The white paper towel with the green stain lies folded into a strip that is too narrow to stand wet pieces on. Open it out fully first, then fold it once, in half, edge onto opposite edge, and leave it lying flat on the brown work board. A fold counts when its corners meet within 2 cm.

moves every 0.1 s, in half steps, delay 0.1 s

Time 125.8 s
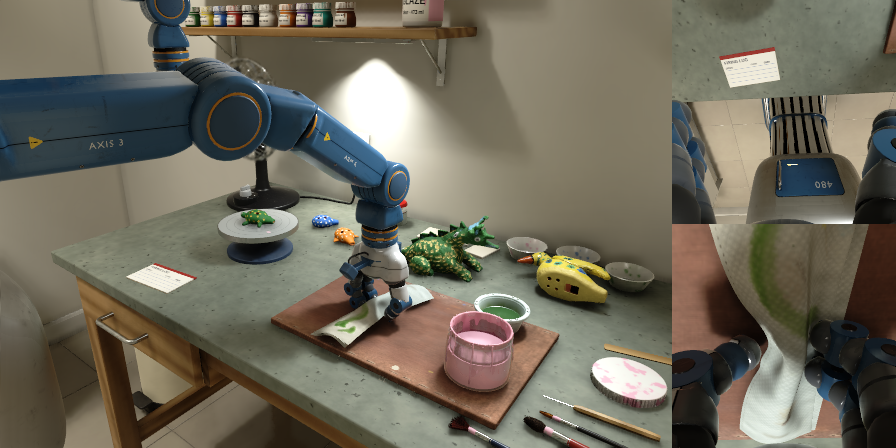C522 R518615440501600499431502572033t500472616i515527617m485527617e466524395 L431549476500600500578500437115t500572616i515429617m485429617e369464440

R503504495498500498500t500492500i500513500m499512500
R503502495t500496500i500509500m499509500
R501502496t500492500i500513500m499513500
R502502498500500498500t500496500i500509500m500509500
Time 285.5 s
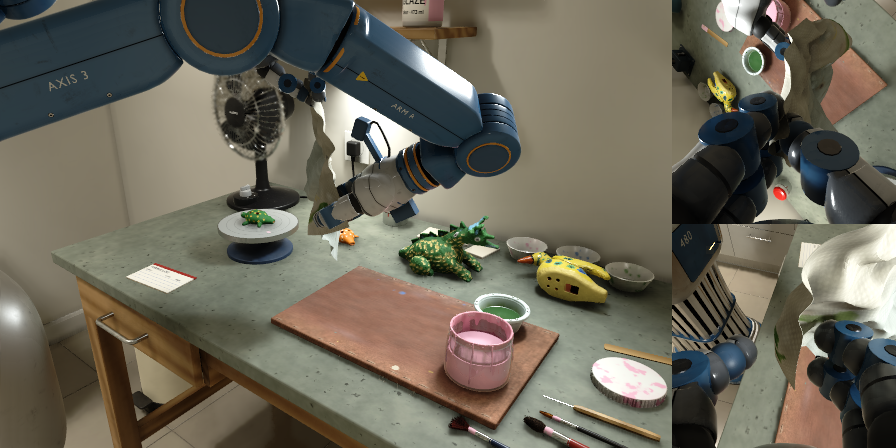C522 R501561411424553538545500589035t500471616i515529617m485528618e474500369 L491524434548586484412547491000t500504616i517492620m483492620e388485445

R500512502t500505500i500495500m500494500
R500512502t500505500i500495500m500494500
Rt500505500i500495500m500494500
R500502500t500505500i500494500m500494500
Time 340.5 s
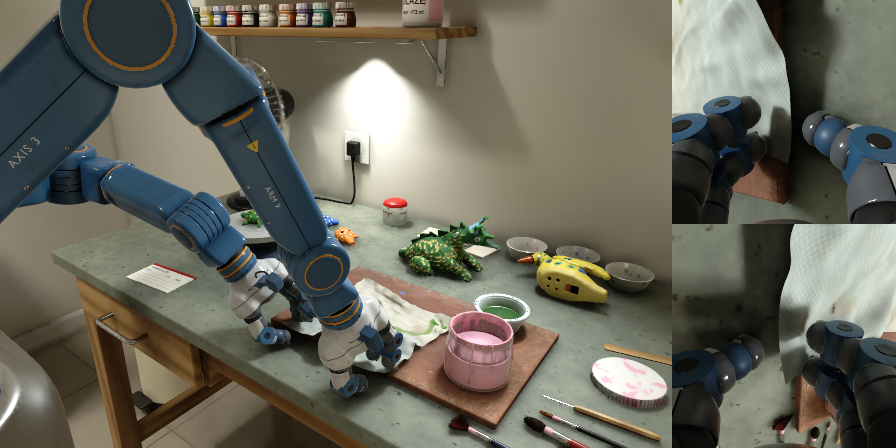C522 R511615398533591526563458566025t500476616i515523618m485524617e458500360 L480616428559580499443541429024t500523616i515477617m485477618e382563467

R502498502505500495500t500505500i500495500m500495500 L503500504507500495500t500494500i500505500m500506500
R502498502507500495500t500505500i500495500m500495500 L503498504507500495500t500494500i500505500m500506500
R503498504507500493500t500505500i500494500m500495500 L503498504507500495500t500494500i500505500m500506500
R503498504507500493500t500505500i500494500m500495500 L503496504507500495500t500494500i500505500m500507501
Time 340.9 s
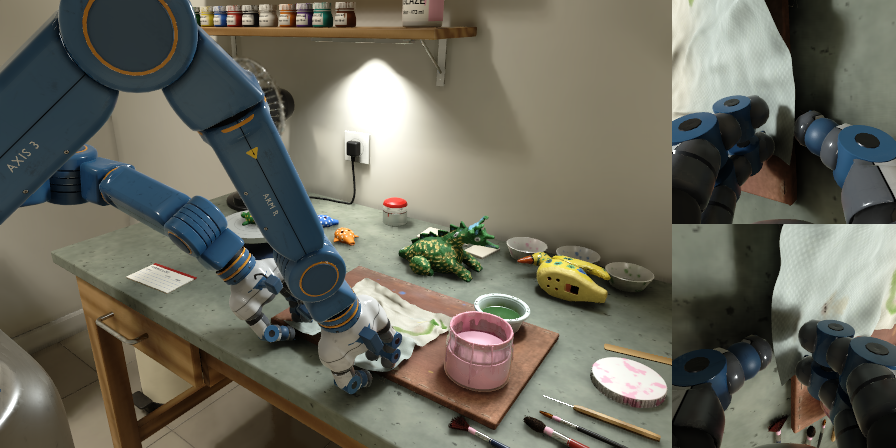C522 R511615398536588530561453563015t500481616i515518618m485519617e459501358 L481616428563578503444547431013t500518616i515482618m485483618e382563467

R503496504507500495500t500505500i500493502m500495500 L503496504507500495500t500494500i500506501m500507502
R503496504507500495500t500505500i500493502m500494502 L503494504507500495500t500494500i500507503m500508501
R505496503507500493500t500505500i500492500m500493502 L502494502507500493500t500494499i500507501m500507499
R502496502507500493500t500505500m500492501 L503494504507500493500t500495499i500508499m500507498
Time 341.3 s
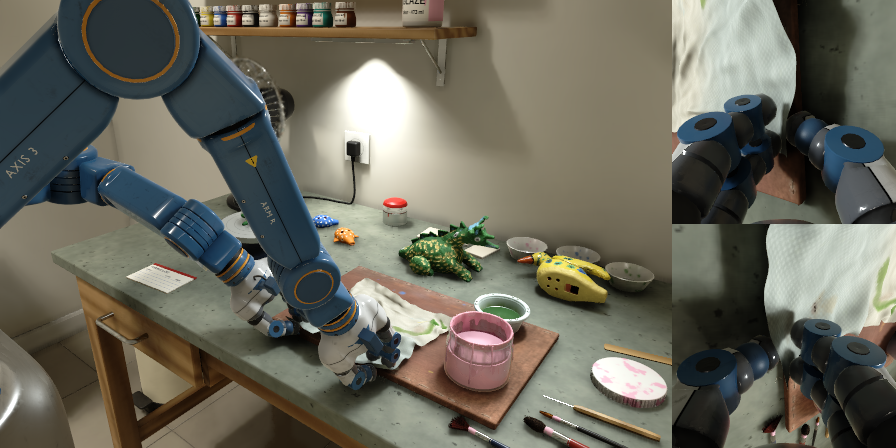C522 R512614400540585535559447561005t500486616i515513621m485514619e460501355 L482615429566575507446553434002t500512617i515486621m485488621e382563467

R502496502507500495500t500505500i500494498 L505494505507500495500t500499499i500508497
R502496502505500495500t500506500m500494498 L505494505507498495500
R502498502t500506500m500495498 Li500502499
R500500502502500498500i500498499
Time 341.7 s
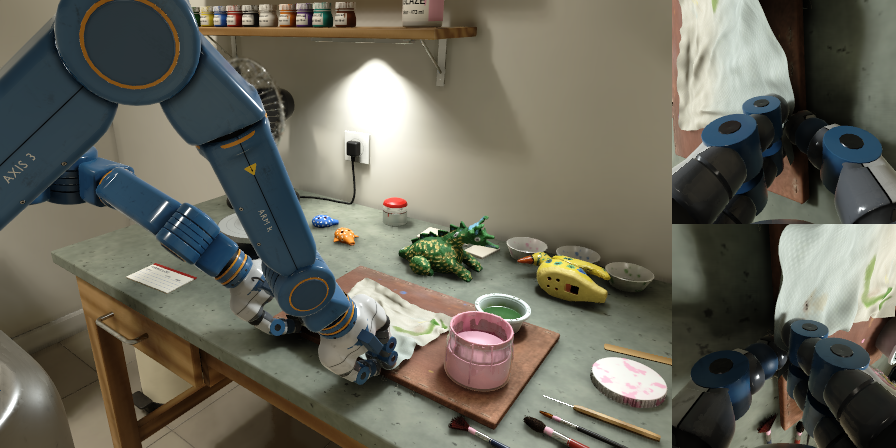C522 R513613400544581538556442558000t500491617i515508619m485508620e461502353 L482614429569572510449558437000t500513618i515494619m485493619e382563467

Rt500504499 L501498504
Ri500499500m500501501 Lm500497501
Rt500505497i500498499m500498499
Rt500508495i500495498m500495498 L501498504502500500500t500494497i500498501m500499501
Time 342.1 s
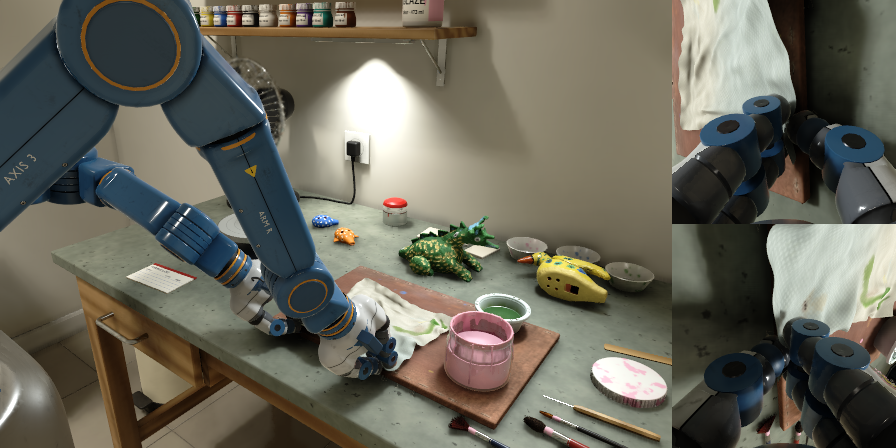C522 R513614400545581539556441558000t500493617i515509620m485509620e461502352 L482614430569572510449558437000t500514618i515495618m485494619e382563467

Rt500511493i500493496m500493496 Lt500492496i500500501m500501500
Rm500493497
Ri499494497
Rt500509494 Lt500495497i500502499m500502499
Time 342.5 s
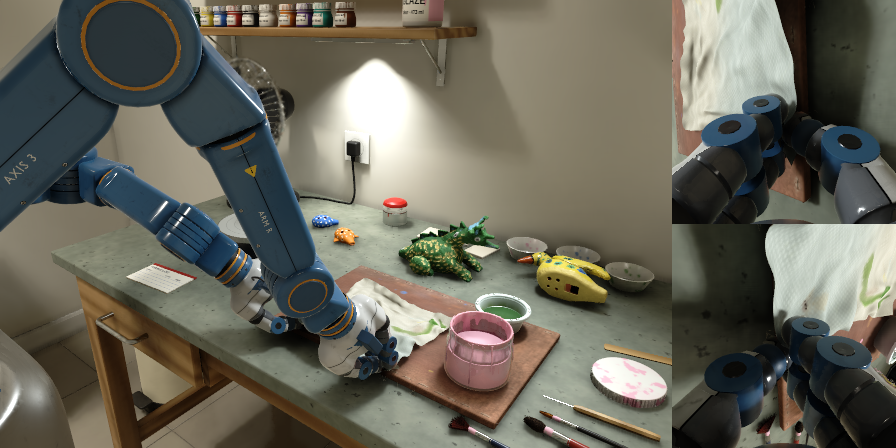C522 R513614400545581539556441558000t500495616i517508619m484509620e461502352 L482614430569572511449559437000t500510616i516493619m485494619e382563467

L500500498t500495497
Lt500496498m500501499
hold
hold
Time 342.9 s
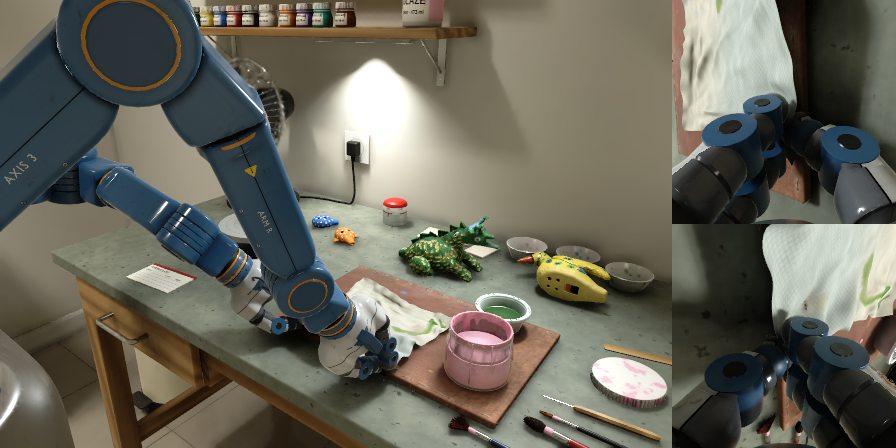C522 R513614400545581539556441558000t500495616i517508619m484508620e461502352 L482614430569572511449559437000t500509616i516494619m485494619e382563467

Lt500495498
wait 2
Li499502499m500502499
hold
R500494500 L500494498
R500490500 L497490496
R498490500 L497490496
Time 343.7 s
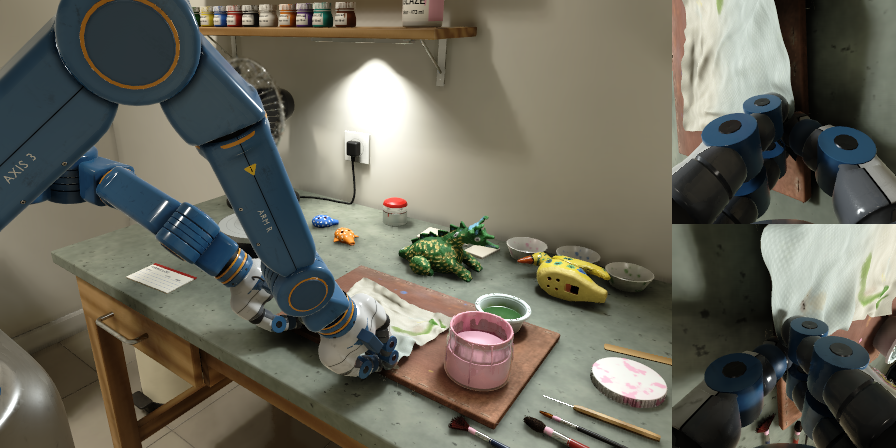C522 R513613400545581539556441558000t500495616i517507619m484508620e461502352 L482613430569572511449559437000t500509616i516494619m484494619e382562467

R498494500 L498492498
R500494500 L500492498
R500492498 L500492498
R500486498 L498486498
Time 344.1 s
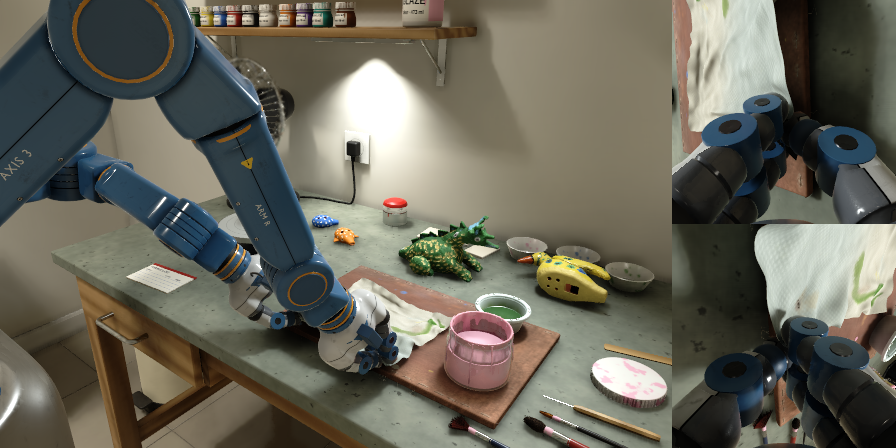C522 R513611400545581539556441558000t500495616i517507619m484508620e460501352 L482611429569572511449559437000t500509616i516494619m484494619e382561467

R500478500 L498480498
R502474500 L498476498
R502474500 L496474499
R500482500 L498484498
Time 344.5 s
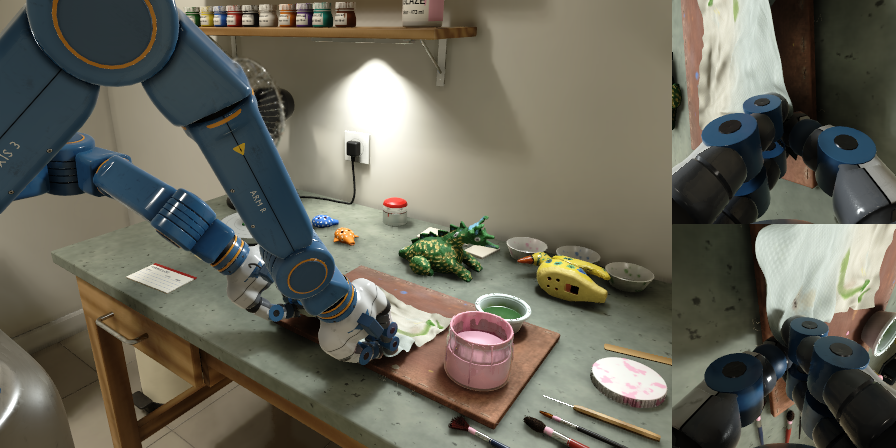C522 R513607400545581539556441558000t500495616i517507619m484508620e458498351 L481607429569572511449559437000t500509616i516494619m484494619e382559468

hold
R500500500 Lm501502499
hold
hold
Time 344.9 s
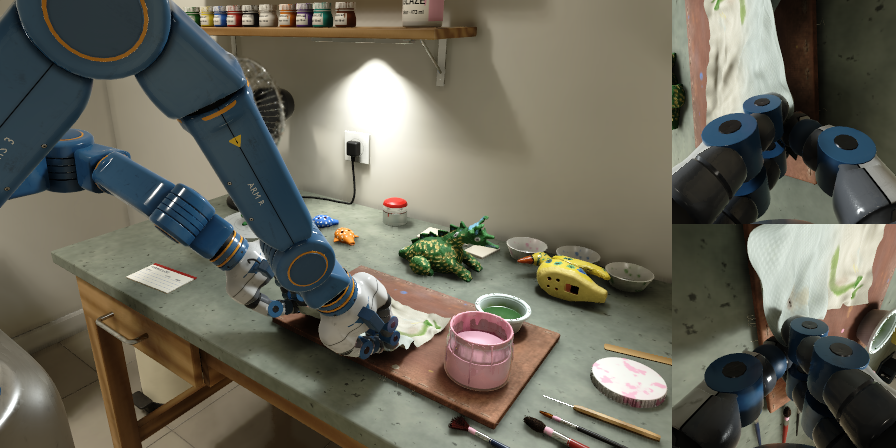C522 R513605400545581539556441558000t500495616i517507619m484508620e457497351 L481606429569572511449559437000t500509616i516494619m484494619e381557468

hold
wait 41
R500488498497498505500 L495486495496500503500
R499476494493498507500 L492472489491500506500
R497468494491498508500 L489466486489500508500
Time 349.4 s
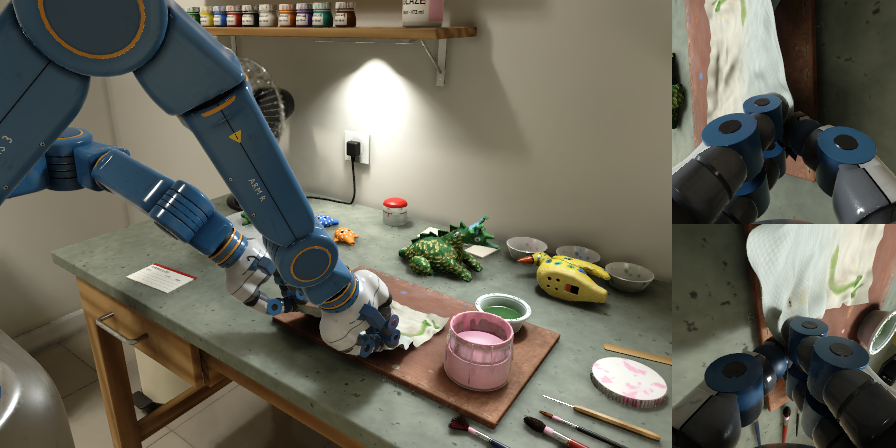C522 R513604400543582538557443560000t500495616i517507619m484508620e456496351 L481604428568573509448557436000t500508616i516494619m484494619e381557468

R497470496491498508500 L490470488491500508500
R499472496491498508500 L492472489491500508500
R499474494490498510500 L494470489489500508500e498488500
R499474494488498510500 L494472489488500510500e502492498
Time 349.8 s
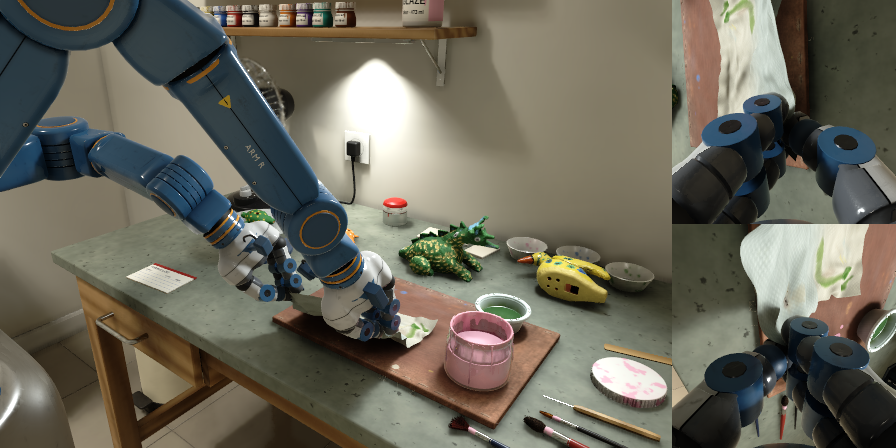C522 R513597399537587532559451564000t500495616i517507619m484508620e451492352 L479597426563577504445549432000t500508616i516494619m484494619e381552468

R499476496486498513500e484490525 L496474491486500513500
R502478498486498513500 L499474492486500511500
R502478500486498513500 L499476494484500511500
R502480498484496513500 L497478494484500513500
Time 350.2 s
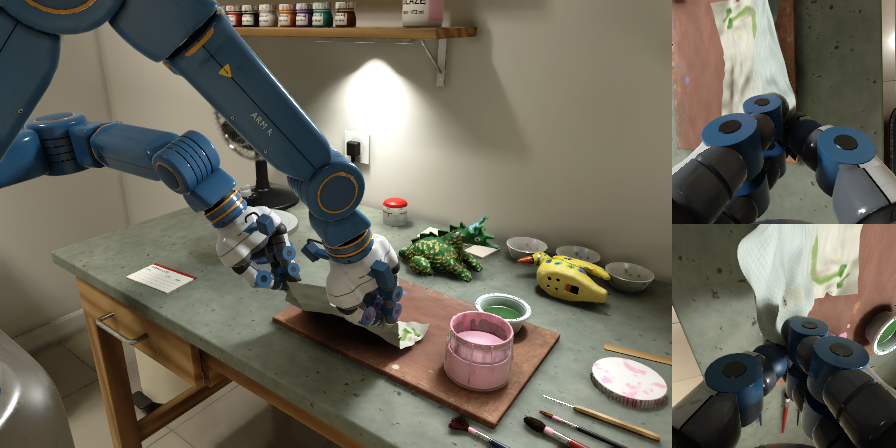C522 R513592398528593524562463569000t500495616i517507619m484508620e448490356 L478592424557582495442536427000t500508616i516494619m484494619e382550467

R502480498486496513500 L497478494486500513500
R502488498491498508500 L500486498
hold
L500498498498502500500
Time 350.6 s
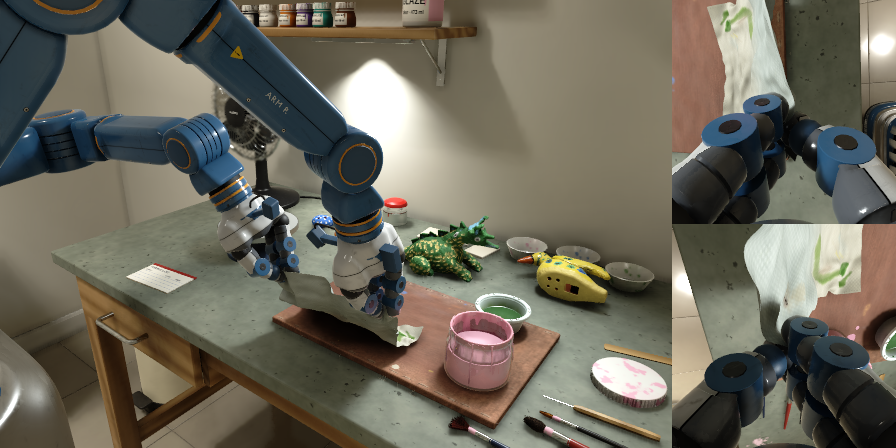C522 R513589398521596516563474573000t500495616i517507619m484508620e447490359 L478588423551585489440526425000t500508616i516494619m484494619e383549466

hold
L500500500500500500500
hold
hold
hold
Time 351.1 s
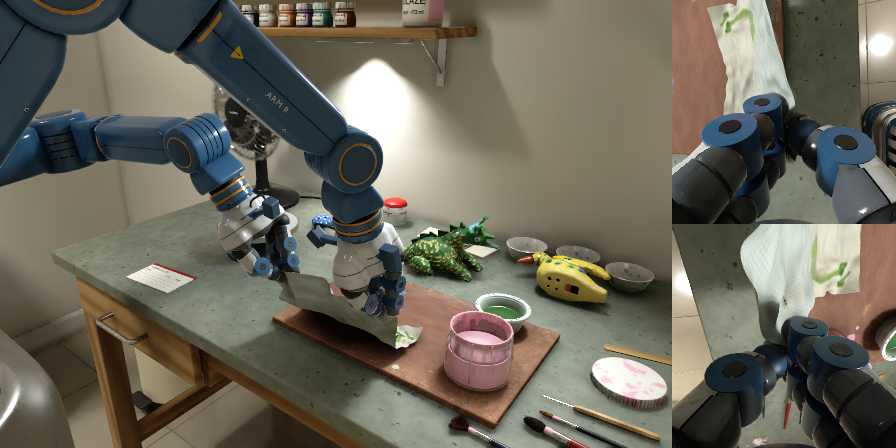C522 R513589398521596516563474573000t500495616i517507619m484508620e447490359 L478588423551585488439526425000t500508616i516494619m484494619e383549466

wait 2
R504500509493500505500 L506500511495498505500
R510500521487498508500 L512502522487496508500
R515502526486498511500 L515502528486498511500
R514502524484498511500 L515502528486498511500e511516492
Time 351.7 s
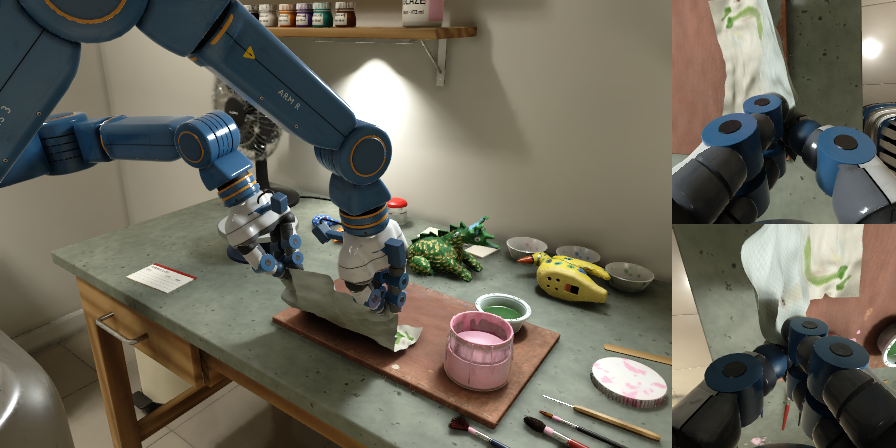C522 R515589401516598511563481575000t500495616i517507619m484508620e449492363 L480589426547587484439518423000t500508616i516494619m484494619e383550466

R513502524486496511500 L514502524486496511500e514518489
R513504524485496509500 L515506526486496511500
R515508526485498507500 L515510528487498508500
R515512526487498506500 L515514528487498506500
